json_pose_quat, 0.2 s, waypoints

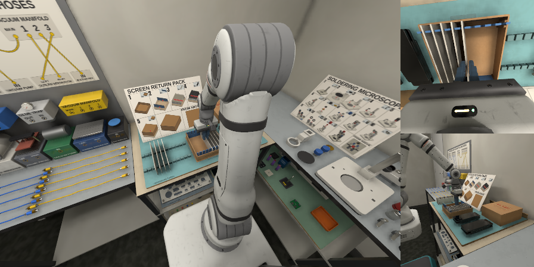R 437 -97 71, 0 0 -100, 0 100 0, 8. Base. Head -23 46. Camera -2 119 612, 64 -27 -72, -39 -92 0
{"arm": {"position": [0.437, -0.097, 0.071], "rotation": [0.002, -0.001, -1.000, 0.000], "gripper": 0.008}, "base": [0.000, 0.000, 0.000], "head": [-0.399, 0.809]}

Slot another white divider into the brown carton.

{"arm": {"position": [0.437, -0.093, 0.091], "gripper": 0.009}}
